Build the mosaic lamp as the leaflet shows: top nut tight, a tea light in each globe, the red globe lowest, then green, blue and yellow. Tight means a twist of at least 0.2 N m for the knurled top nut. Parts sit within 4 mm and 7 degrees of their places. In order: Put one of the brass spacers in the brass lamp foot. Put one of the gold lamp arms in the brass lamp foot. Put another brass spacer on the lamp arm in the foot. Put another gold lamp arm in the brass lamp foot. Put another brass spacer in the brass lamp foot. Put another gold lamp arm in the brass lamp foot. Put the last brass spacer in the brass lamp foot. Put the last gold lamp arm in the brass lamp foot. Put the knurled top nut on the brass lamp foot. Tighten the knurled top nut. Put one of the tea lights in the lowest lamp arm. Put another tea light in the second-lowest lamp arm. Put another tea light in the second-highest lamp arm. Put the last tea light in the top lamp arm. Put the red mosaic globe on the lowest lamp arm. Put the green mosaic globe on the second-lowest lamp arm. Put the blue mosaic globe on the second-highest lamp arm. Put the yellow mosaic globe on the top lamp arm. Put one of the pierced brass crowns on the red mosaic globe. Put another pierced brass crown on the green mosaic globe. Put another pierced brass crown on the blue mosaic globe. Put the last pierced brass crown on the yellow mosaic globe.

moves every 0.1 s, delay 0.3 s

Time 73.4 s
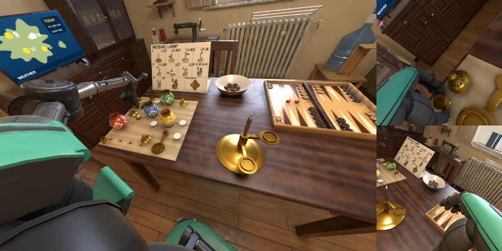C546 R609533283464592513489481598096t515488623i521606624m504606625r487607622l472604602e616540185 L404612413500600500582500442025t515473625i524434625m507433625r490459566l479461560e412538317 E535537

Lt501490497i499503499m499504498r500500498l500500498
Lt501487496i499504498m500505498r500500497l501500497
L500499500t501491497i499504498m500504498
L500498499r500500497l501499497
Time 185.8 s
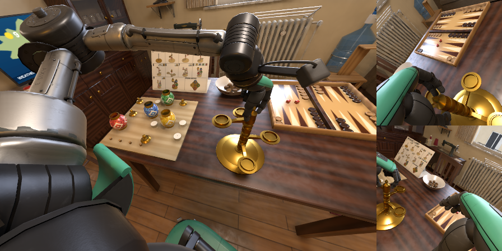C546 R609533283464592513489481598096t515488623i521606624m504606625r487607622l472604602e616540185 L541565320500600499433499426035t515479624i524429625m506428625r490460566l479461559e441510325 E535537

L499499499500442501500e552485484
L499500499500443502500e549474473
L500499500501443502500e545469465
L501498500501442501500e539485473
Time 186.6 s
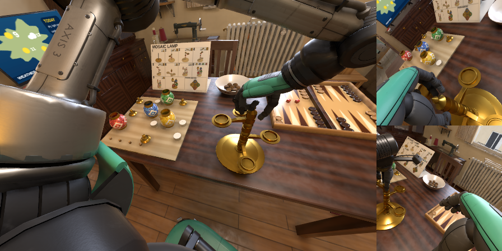C546 R609533283464592513489481598096t515488623i521606624m504606625r487607622l472604602e616540186 L541565320500600501581500441035t515479624i524429625m506428625r490460566l479461559e481493311 E535537

hold
L500500499
hold
hold
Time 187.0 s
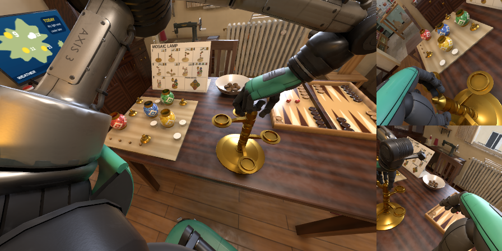C546 R609533283464592513489481598096t515488623i521606624m504606625r487607622l472604602e616540185 L541565320500600500593500464035t515479624i524429625m506428625r490460566l479461559e484495310 E535537

L499500501
hold
hold
L500500500t500498500i500501500
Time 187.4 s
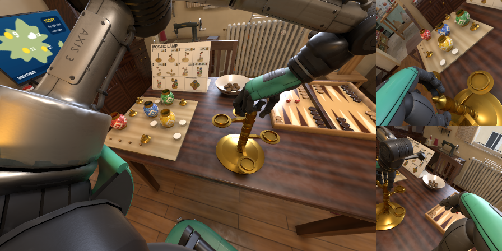C546 R609533283464592513489481598096t515488623i521606624m504606625r487607622l472604602e616540185 L541565320500600500593500464035t515479624i524429625m506428625r490460566l479461559e484495310 E535537

Lt500494500i500505500m500504500
hold
Lt500495500i500505500m500504500
Lt500495500i500505500m500504500
Lt500495500i500505500m500504500
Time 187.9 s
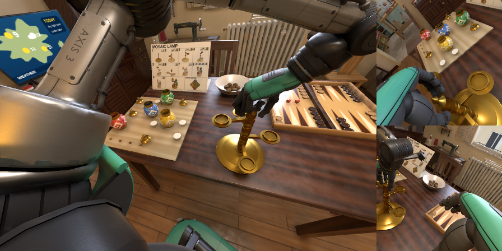C546 R609533283464592513489481598096t515488623i521606624m504606625r487607622l472604602e616540185 L541565320500600500593500464032t515476625i524430625m506429625r490460566l479461559e484495310 E535537

Lt500501500i500503500m500504500
L499500500500517500500i500500499m500502500e495494499
L500500500500539500500t501492498i499504499
L500499500500553500500t501485496i499506498m500503498r500500497l500500498e473487503
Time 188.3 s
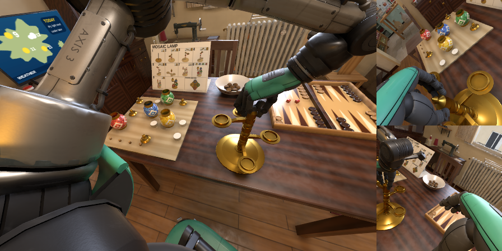C546 R609533283464592513489481598096t515488623i521606624m504606625r487607622l472604602e616540185 L541565320500600500593500464021t515472625i524436626m506434625r490460566l479461559e484495310 E535537

L499500499500557500500t501480494i499508498m500506497
L499499500500557500500m500506497r500500497l501500497e458493509
L498499500500557500500t499483495i499508498r500500497
L498499500500557499500m500506498r500500497l501499498e448506513
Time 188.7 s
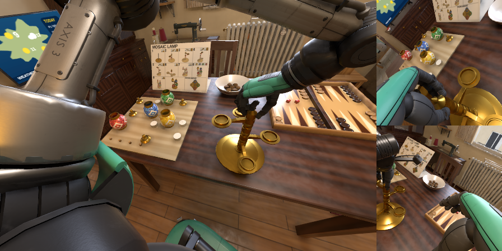C546 R609533283464592513489481598096t515488623i521606624m504606625r487607622l472604602e616540185 L541565320500600500567500425019t516471624i524438625m506436625r490460565l479461559e478492311 E535537

L498499501500557499500r500500497l500500498
L499499501500557499500r500500497l500500498e444520512
L499500501500557500500
L499499501500554499500r500499498l500499498e456527507
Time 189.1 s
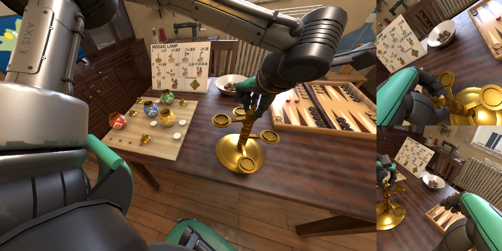C546 R609533283464592514489481598096t515488623i521606624m504606625r487607622l472604602e616540185 L541565320500600499489499401017t517470624i524438625m506436624r490460561l479460556e459491316 E535537

L499499502500550499500
L499499502500546499500
L500499502499545499500t498483495r500499498l500499499
L500499502499544499500e497533511
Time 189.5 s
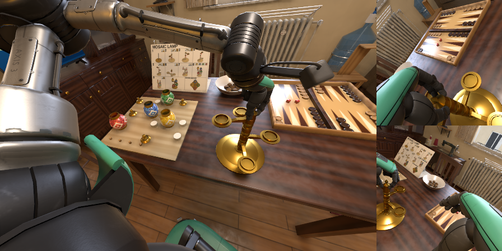C546 R609533283464592513489481598096t515488623i521606624m504606625r487607622l472604602e616540185 L541565320499600500420499440017t517469624i524438625m506436625r490460559l479460553e439501320 E535537

Re500500501 L500499502499546499500e507542515
L500500503499550500500r499498499
L501500503499554500500
L501499502499557500500
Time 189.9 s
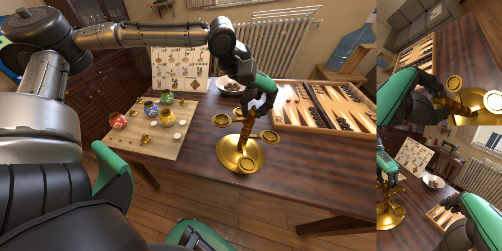C546 R609533283464592514489481598096t515488623i521606624m504606625r487607622l472604602e616540185 L541565320499600501401499511017t516470624i524438625m506436625r490459556l478459551e434517325 E535537

L501499501499545500500
L502499501499523500500
Lt497484495i498509497l500500499
hold
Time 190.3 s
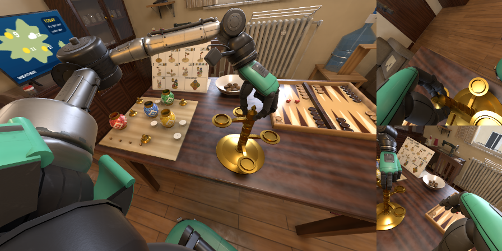C546 R609533283464592513489481598096t515488623i521606624m504606625r487607622l472604602e616540186 L540565320500600501430499572017t517469624i524438626m506436625r490457556l478458551e444524329 E535537

hold
L501499501499500500500t498492498i499505499m500503499
Lt500499500i501500500m500500501l500500501
Lt500501500i500499500m500499500
